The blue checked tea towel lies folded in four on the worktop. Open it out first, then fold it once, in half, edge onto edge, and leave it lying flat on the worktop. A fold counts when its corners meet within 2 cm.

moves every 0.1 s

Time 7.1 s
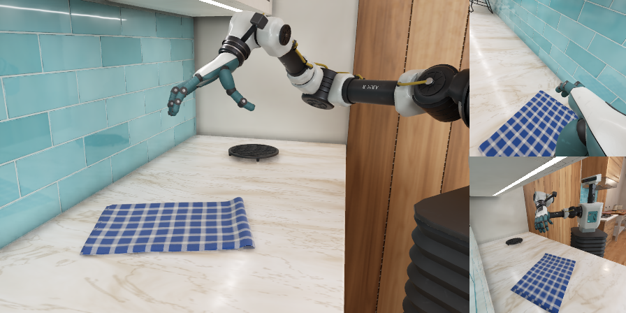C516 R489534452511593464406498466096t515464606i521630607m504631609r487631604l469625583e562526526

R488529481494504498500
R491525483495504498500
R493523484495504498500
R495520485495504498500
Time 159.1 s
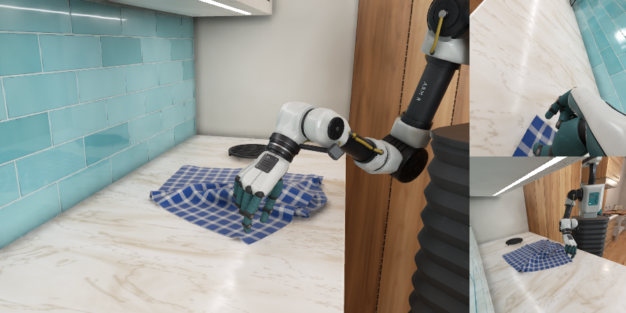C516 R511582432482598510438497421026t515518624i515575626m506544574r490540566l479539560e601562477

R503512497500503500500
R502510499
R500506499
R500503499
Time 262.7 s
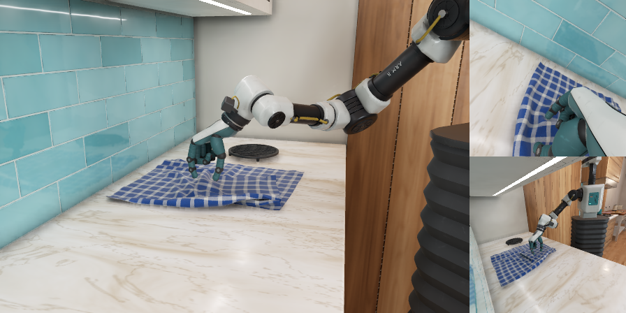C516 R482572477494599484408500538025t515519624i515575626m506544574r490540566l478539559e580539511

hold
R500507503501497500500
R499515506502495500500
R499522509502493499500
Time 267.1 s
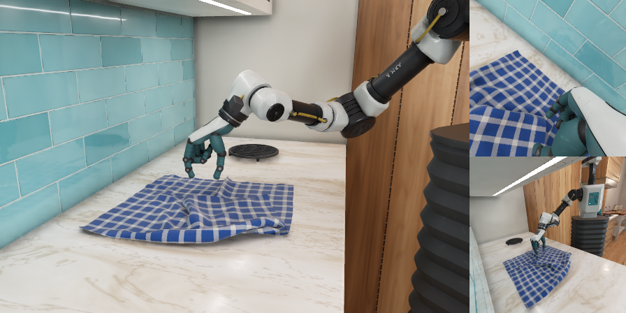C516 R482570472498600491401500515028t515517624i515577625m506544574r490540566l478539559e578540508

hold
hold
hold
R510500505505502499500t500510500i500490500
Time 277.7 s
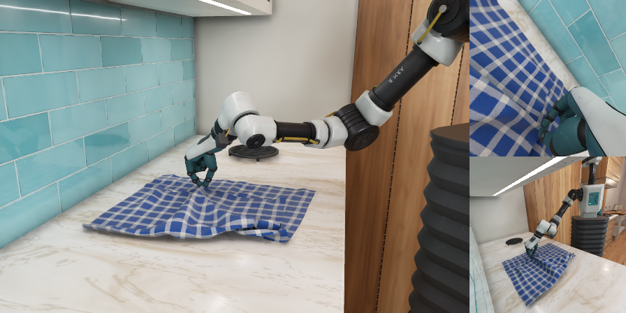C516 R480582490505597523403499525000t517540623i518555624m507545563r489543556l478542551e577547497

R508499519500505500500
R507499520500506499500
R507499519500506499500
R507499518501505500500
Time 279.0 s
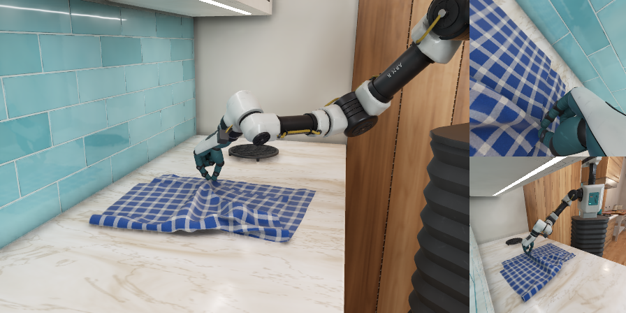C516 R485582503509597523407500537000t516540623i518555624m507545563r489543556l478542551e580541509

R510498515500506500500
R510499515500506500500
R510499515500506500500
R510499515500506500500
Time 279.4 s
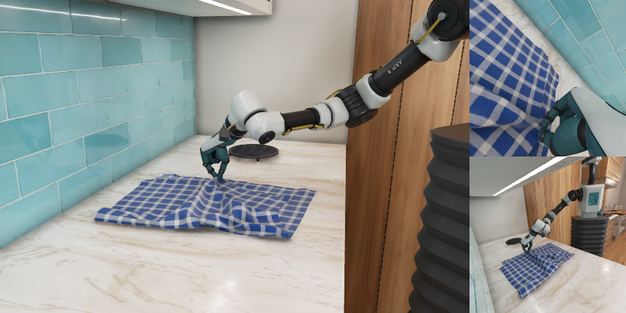C516 R489582509511597522410500544000t516540623i518555624m507545563r489543556l478542551e582536516

R510499514500506500500
R510499514500506500500
R510499514500506500500
R509499512500506500500
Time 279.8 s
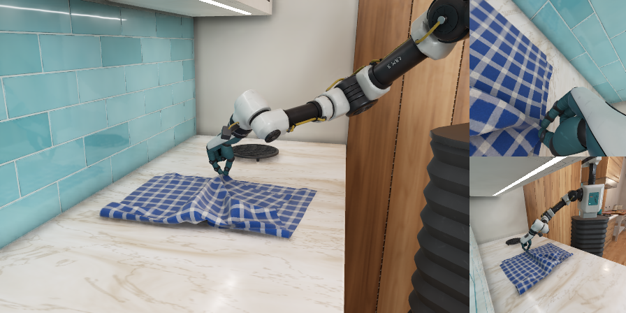C516 R493583515512597521414500552000t516540623i518555624m507545563r489543556l478542551e584530522

R507499507
hold
hold
R500498499
hold
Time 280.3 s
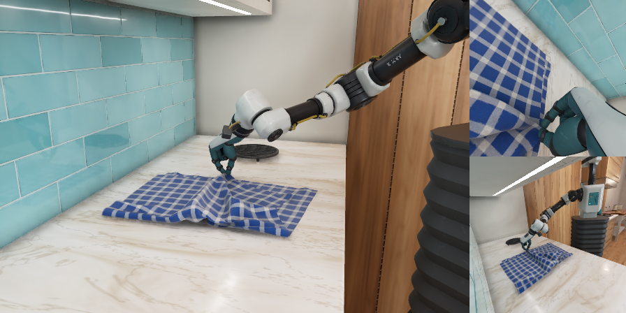C516 R494583517513597520416500554000t516540623i518555624m507545563r489543556l478542551e584527525

hold
hold
hold
R504499502501502499500
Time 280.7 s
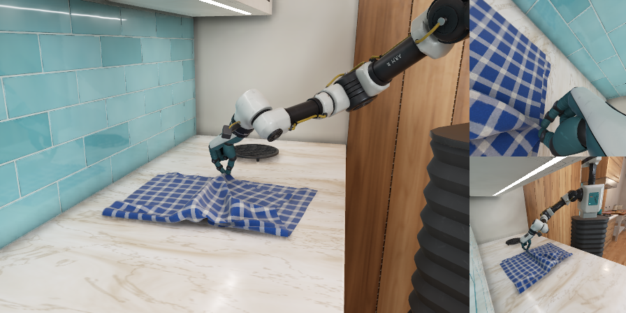C516 R494583517513597520416500554000t516540623i518555624m507545563r489543556l478542551e584527525

R507499505502503499500
R509499506502504499500
R510499507502504499500
R509499507502503499500
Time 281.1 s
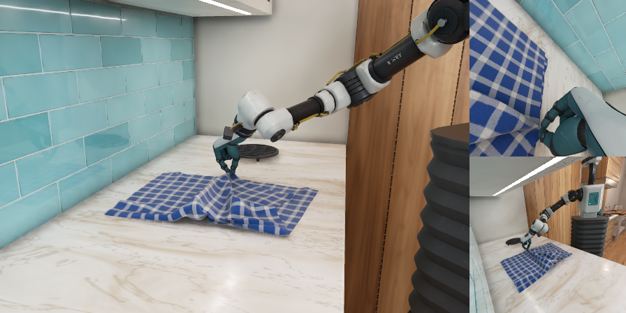C516 R498583520515596522419500558000t516540623i518555624m507545563r489543556l478542551e585525526

R509499507501502499500
R506499504
hold
hold
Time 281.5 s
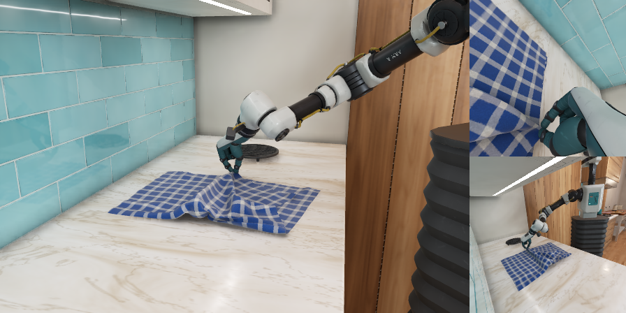C516 R499583521516596522419500559000t516540623i518555624m507545563r489543556l478542551e585520529

hold
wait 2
R503501499502502500500
R506504499503503499500
R507507498502503499500
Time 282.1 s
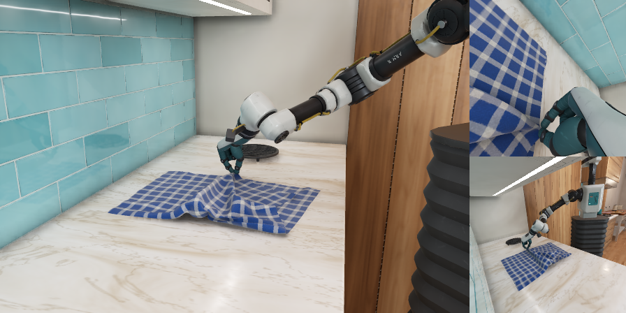C516 R500584521517596523420499560000t516540623i518555624m507545563r489543556l478542551e586524527

R505507498500502500500t501514495
R503505499t501509497i500491497m500499503r500499502l501499501
Rt500497500i498502500m500498507r501498507l501499503
Rt499489502i497510502m500499507r501499506l501497506
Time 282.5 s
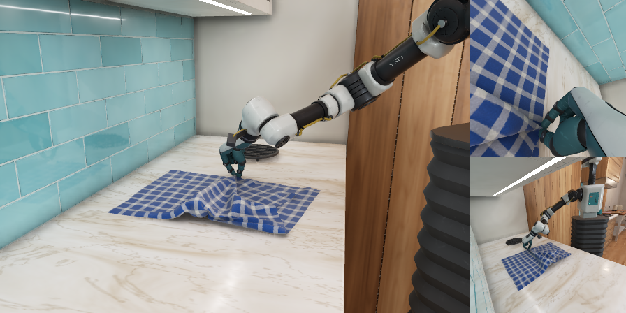C516 R502586521518596523422499562000t515540623i517555624m507544566r490541558l478541552e587527526

Rt500487502i498511502r500499504l501498506
Rr500500502
Rt500496500m499500502r500500502l500500502
Rr500500502l500500502
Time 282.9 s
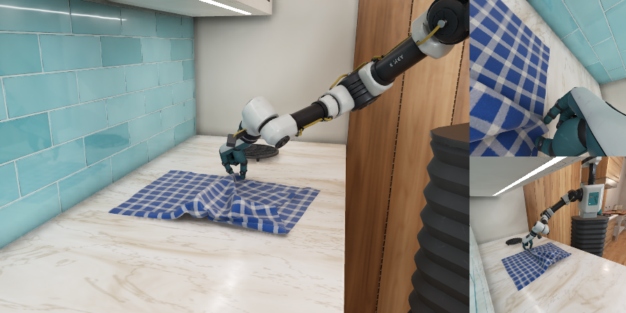C516 R502587521518596523422500562012t515528625i515565626m507544571r490541563l479539558e587527526

R500497498501500500500t500496500i500504500m500500502r500500502
R501489497504499500500t500493500i500507500m500500502r500500502
R503479494508499500500t500494500m500500502
R507469487512498501500
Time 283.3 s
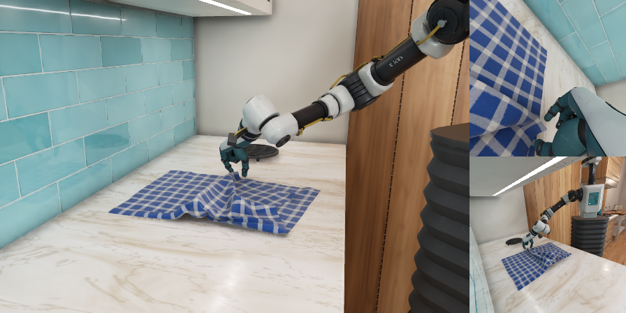C516 R502583521517594528421496561020t515522624i515571626m506544573r490541566l479539560e587527526

R513466478513497501500m500500501
R521469467511496501500
R528476460508495501500
R533484456505495502500
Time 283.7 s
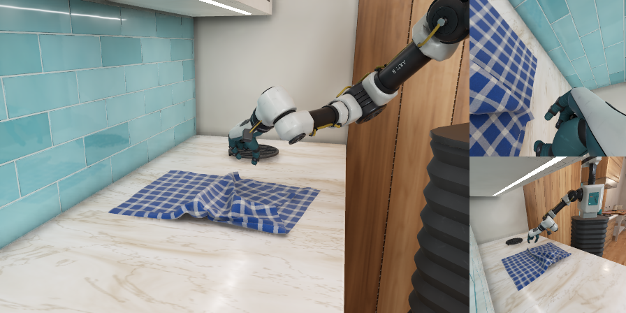C516 R510571510514589543418486556022t515521624i515572626m506544574r490541566l479539560e590536520

R534491458502496501500
R534497461499496500500
R531500465498497500500
R526501470497498500500
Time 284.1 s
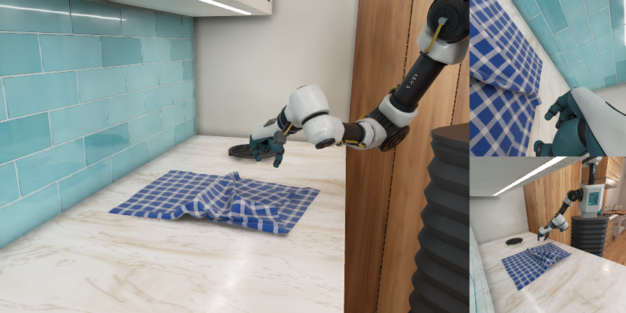C516 R523569495510589544415484551022t515521624i515572626m506544574r490541566l479539560e602552505

R521501476497499499500
R512500486
R505500494
hold
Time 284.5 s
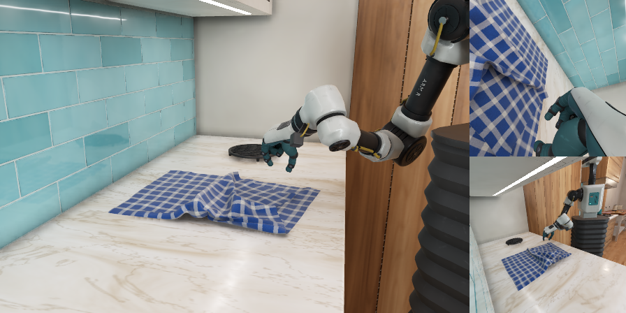C516 R528570488510590542415486551022t515521624i515572626m506544574r490541566l479539560e607557496

hold
hold
R504505497500492498500t500495500i500505500
R509511496499485496500t500493500i500506500
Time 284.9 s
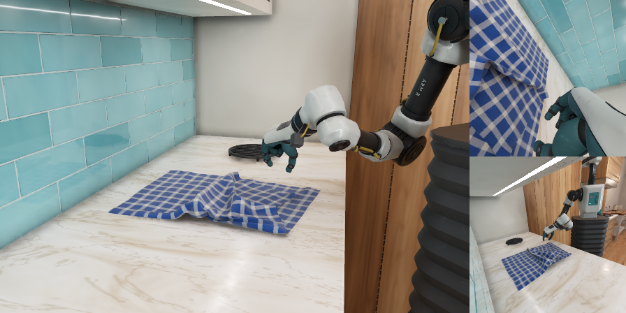C516 R528570488510590541414486550022t515521624i515573626m506544574r490541566l479539560e608557497

R511514497499481495500
R511515497499481495500t500497500
R510517497499481495500
R509518497499481494500
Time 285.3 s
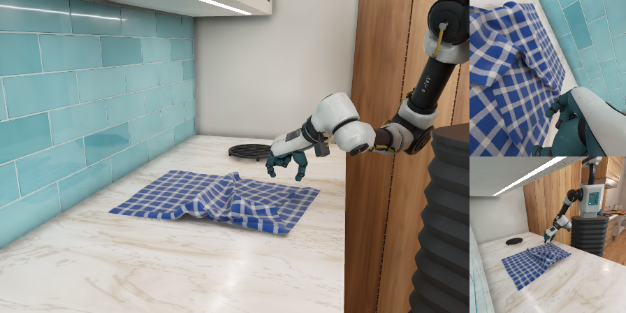C516 R533577488505590543403494523031t515515624i515578626m506544574r490541566l479539560e617551508

R506520497499482494500
R503520497499484495500
R502519498498488497500
R501514498498492498500
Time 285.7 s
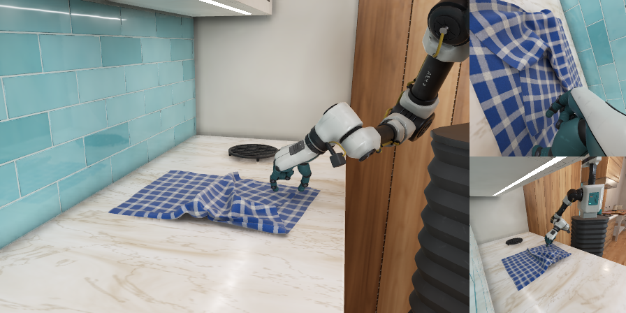C516 R534585487501591542400501501031t515515624i515578626m506544574r490541566l479539560e620544517

R500508498
hold
R500500498500499500500i500501500
hold
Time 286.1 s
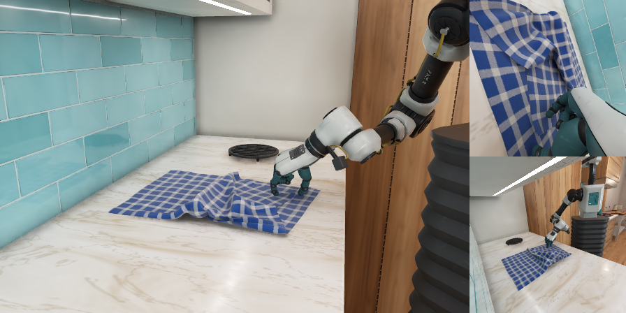C516 R535587487500591541400502497031t515515624i515578626m506544574r490541566l479539560e621543518

R500500499500500499500
hold
hold
R498500499t500503500i500497500
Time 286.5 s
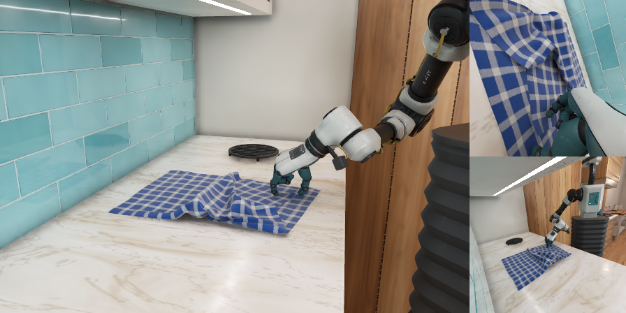C516 R535587487501591541400502497032t515514624i515578625m506544574r490541566l479539560e621543519

R497500499t500510499i501490499m500500498r500500498l500500498
R496500498t501520497i502481497m500500497r500500497l500500497
R496500498t502522495i503479495m500500497l501500497
R496500498t502525493i503475492m500500497r500500497l501501497
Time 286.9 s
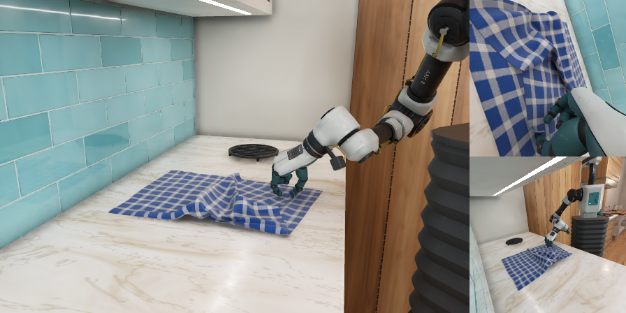C516 R533588487501591541400502497005t516532622i516561623m506544571r490541563l479539557e620543518

R496499499t502521493i503480492m500500497r500500497
R496499498t501512496i502489496m500500497l500500498
R496499498t500509498i501492498m500500497r500500497l500500498
R496499498t501507498i501493498m500500497l500500498
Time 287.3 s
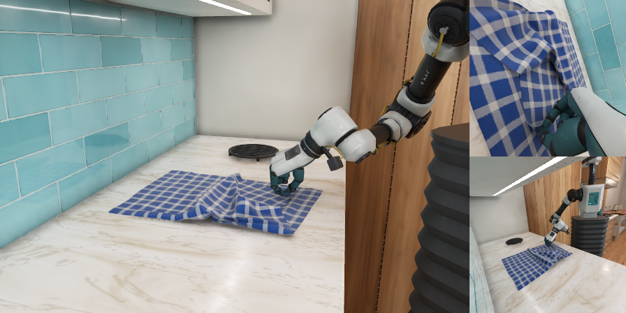C516 R532588487501591541400502497000t516542620i518552621m506544568r490541560l479540554e618544518

R496499498t501510497i501490497m500500497r500501497l500501498
R496499498t501511496i502489496m500500497l500501498
R496499498t501509497i502491497
Rt501505499i501495499m500501498r499501498l500501499
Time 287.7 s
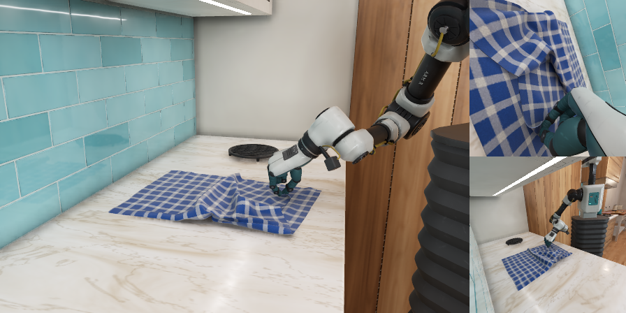C516 R530588487501591541400502497000t516542621i517552622m507544564r491541557l479541552e617544517

Rt500501500i500498500l500501499
Rt500500501i499500501r499501499
Rt499499501i499502501m500500501r500501500
Rt499498501i499503501m500500502r500500502l501499501
Rt500498501m500499504r500499503l501499503
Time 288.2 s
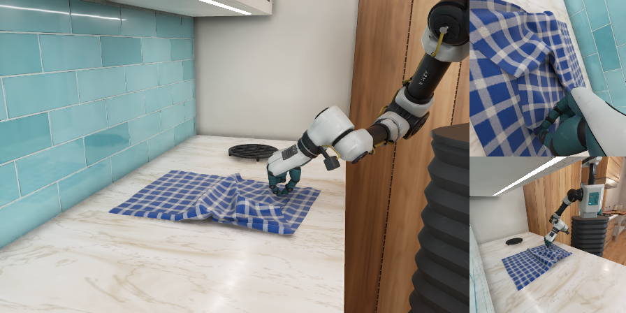C516 R530588487501591541400502497000t515539623i517553624m507545564r490542557l479541552e617544517

Rt500497501i499503501m500499504r500499504l501499504
Rm500499504r500499504l500499503
Rt500497501i499503501m500500503l500499503
Rm500500503r500499502
Rt501503499i500498499r500500502
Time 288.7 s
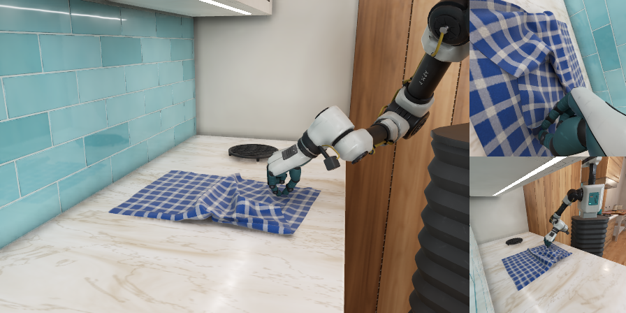C516 R530587487501591541400502497000t515538623i517554624m507543570r490541562l478540556e617544517

Rt502510497i502491497m500500499r500500499l500500499
Rt502516494i502486494m500500497r500500497l501501498
Ri502488495
R500498498i502488495m500500497r500501497l501501498
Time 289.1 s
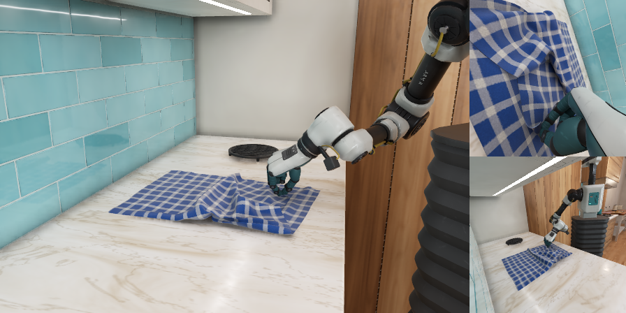C516 R530588487501591541400502497000t514542622i517551623m507544568r490541560l479540555e617544517

R500496498m500500497r500501497l500500498
R501493499t502514495m500500497l500500498
R502490500t503514494i503487494m500501497r500501498l500500498
R503488500l500501498
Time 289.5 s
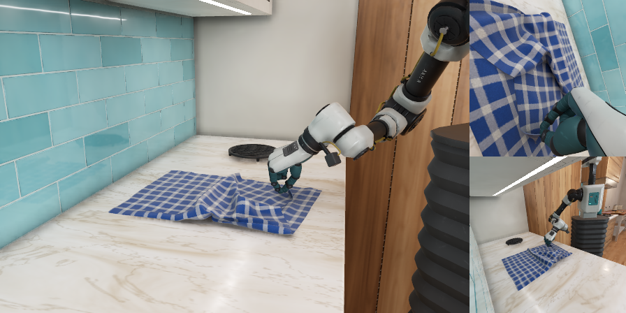C516 R531585487501591541400502497000t515542622i520551624m507544564r490542557l479541552e616542520

R504488501t501500502i499502502m499500510r500499509l500498507
R505489501i494502502
R506490502i495500501
R506493500t501504499i499496499m500500502r500500502
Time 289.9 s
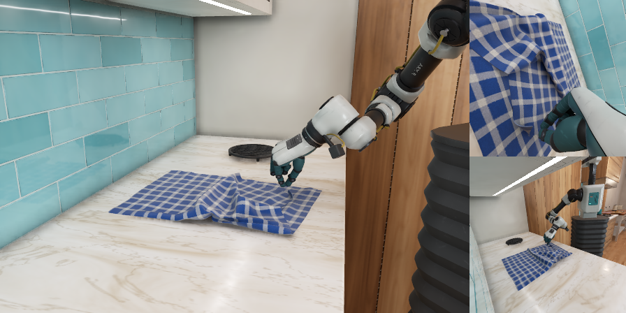C516 R533581489501591541400502497000t514540625i517553626m506544574r490541566l478539559e613534527

R503496499t502513495i502488495m500500498r500500498l501501499
Rt501509497i501492497m500500497r500500497l501501497
Rt501504499i500496499m500500497r500500497
Rm500500497
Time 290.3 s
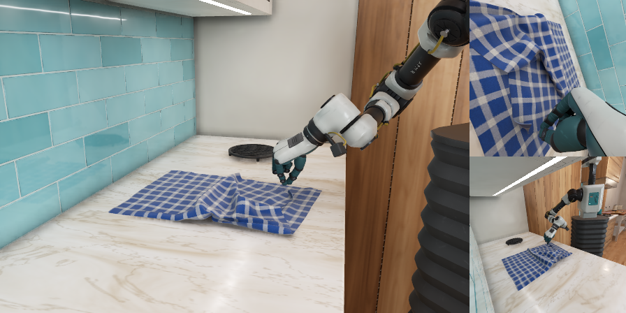C516 R534581489501591541400502497000t514541624i516552626m506544571r490541563l479540556e612531529

R500498498t501502499i500498499m500500499
R500497498t501499499i500501499m500500502r500500501l500500502
R501497494t501492500i499509500m500500504r500500502
R502498489500500501500t501496500i500505500m500500502
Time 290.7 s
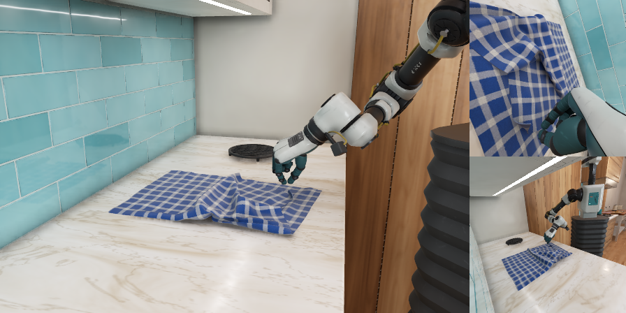C516 R534580489501591541400502497000t514539624i516554625m506544572r490540564l479539558e612531529

R503498486t501491500i499509500m500500502r500500502l500500502
R503499486t500496500i499505500
R502501489t500493500i499507500
R501505492
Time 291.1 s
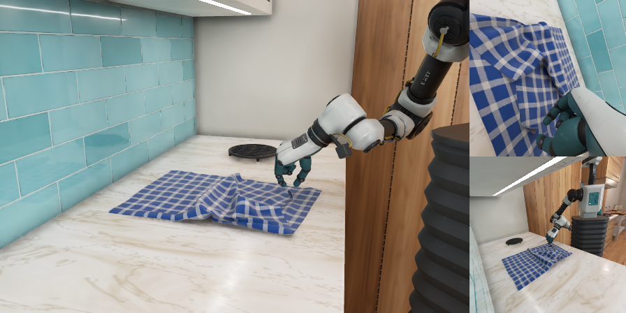C516 R535580484500591541400501497009t515530624i515564625m506544574r490540566l479539560e619544517

R500509496
R500512498
R500512498
R500511498
